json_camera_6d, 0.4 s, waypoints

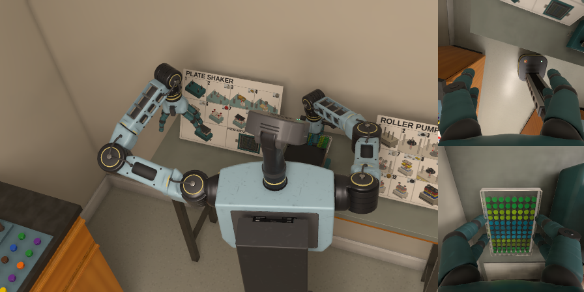R 377 -22 2102, 13 66 74, -38 72 -58, 76, tips 19 -46 131, 19 46 131, -19 46 131, -19 -46 131. L -132 -73 1819, 12 66 74, 98 1 -17, 112, tips 19 66 131, 19 -66 131, -19 -66 131, -19 66 131. Base. Camera 1638, -12 -65 -75
{"right": {"position": [0.377, -0.022, 2.102], "rotation": [0.918, 0.207, -0.339, -0.377, 0.724, -0.578], "gripper": 0.076, "thumb": [0.019, -0.046, 0.131], "index": [0.019, 0.046, 0.131], "middle": [-0.019, 0.046, 0.131], "ring": [-0.019, -0.046, 0.131]}, "left": {"position": [-0.132, -0.073, 1.819], "rotation": [0.121, -0.755, 0.644, 0.985, 0.010, -0.173], "gripper": 0.112, "thumb": [0.019, 0.066, 0.131], "index": [0.019, -0.066, 0.131], "middle": [-0.019, -0.066, 0.131], "ring": [-0.019, 0.066, 0.131]}, "base": [0.000, 0.000, 0.000]}

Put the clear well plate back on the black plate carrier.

{"right": {"position": [0.364, -0.076, 2.035], "rotation": [0.918, 0.207, -0.339, -0.377, 0.724, -0.578], "gripper": 0.061, "thumb": [0.019, -0.038, 0.131], "index": [0.019, 0.034, 0.131], "middle": [-0.019, 0.034, 0.131], "ring": [-0.019, -0.034, 0.131]}, "left": {"position": [-0.132, -0.073, 1.819], "rotation": [0.121, -0.755, 0.645, 0.985, 0.010, -0.173], "gripper": 0.112, "thumb": [0.019, 0.066, 0.131], "index": [0.019, -0.066, 0.131], "middle": [-0.019, -0.066, 0.131], "ring": [-0.019, 0.066, 0.131]}, "base": [0.000, 0.000, 0.000]}
